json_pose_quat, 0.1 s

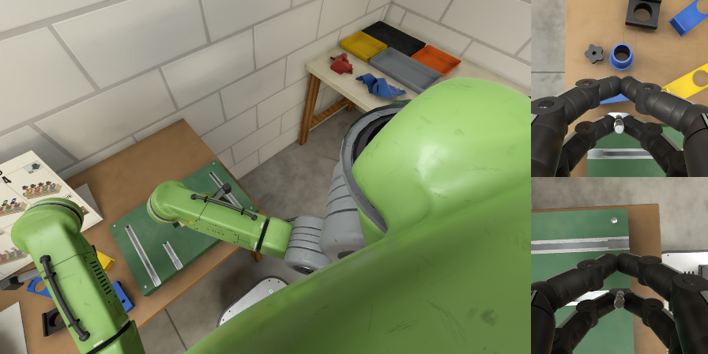R 365 -117 137, 0 -44 -90, -100 0 0, 0, tips 19 -7 146, 18 4 146, -18 9 147, -18 -9 147. L 400 272 215, 0 44 -90, 100 0 0, 0, tips 18 6 146, 18 -5 146, -18 -9 147, -18 9 147. Base. Camera 84 -43 814, 40 -31 -86, -61 -79 0
{"right": {"position": [0.365, -0.117, 0.137], "rotation": [0.160, 0.689, -0.688, 0.158], "gripper": 0.000, "thumb": [0.019, -0.007, 0.146], "index": [0.018, 0.004, 0.146], "middle": [-0.018, 0.009, 0.147], "ring": [-0.018, -0.009, 0.147]}, "left": {"position": [0.400, 0.272, 0.215], "rotation": [0.162, -0.689, -0.688, -0.159], "gripper": 0.000, "thumb": [0.018, 0.006, 0.146], "index": [0.018, -0.005, 0.146], "middle": [-0.018, -0.009, 0.147], "ring": [-0.018, 0.009, 0.147]}, "base": [0.000, 0.000, 0.000]}

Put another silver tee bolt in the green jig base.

{"right": {"rotation": [0.161, 0.689, -0.688, 0.159], "thumb": [0.019, 0.001, 0.142], "index": [0.018, -0.009, 0.140], "middle": [-0.018, -0.006, 0.140], "ring": [-0.018, 0.005, 0.141]}, "left": {"position": [0.400, 0.273, 0.215], "rotation": [0.161, -0.689, -0.688, -0.158], "thumb": [0.018, 0.000, 0.142], "index": [0.018, 0.006, 0.141], "middle": [-0.018, 0.006, 0.140], "ring": [-0.018, -0.006, 0.140]}, "base": [0.000, -0.014, 0.000]}
